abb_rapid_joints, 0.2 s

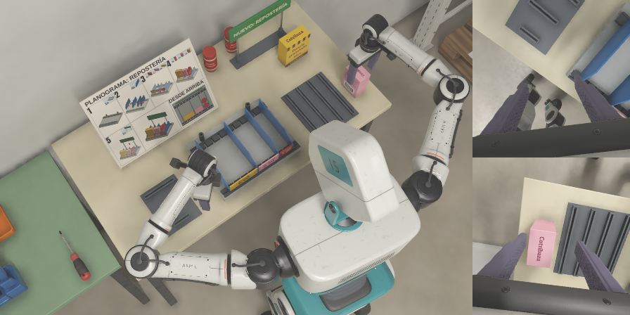R joints 96 52 -97 70 -85 91 7, 545 -398 153, -1 0 -100, -19 98 1, 85. L joints 88 63 -75 124 -84 100 -65, 369 261 189, 1 0 -100, 81 -58 1, 80. Torso joints 405. Base. Camera -216 402 1852, 36 -15 -92, -44 -90 -3
T_ROB_R: MoveAbsJ [96.4,51.7,-96.7,69.8,-85.2,90.5,6.7], vmax, fine, tool0;
T_ROB_R: g_MoveTo 84.9;
T_ROB_L: MoveAbsJ [87.5,63.4,-75.3,123.9,-84.3,100.5,-64.6], vmax, fine, tool0;
T_ROB_L: g_MoveTo 79.6;
Set_torso [405.3];
Set_base [0.0,0.0,0.0];

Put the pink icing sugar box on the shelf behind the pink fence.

T_ROB_R: MoveAbsJ [95.2,47.7,-96.5,61.5,-85.8,89.4,2.3], vmax, fine, tool0;
T_ROB_L: MoveAbsJ [87.0,71.7,-73.2,124.6,-82.8,101.9,-84.7], vmax, fine, tool0;
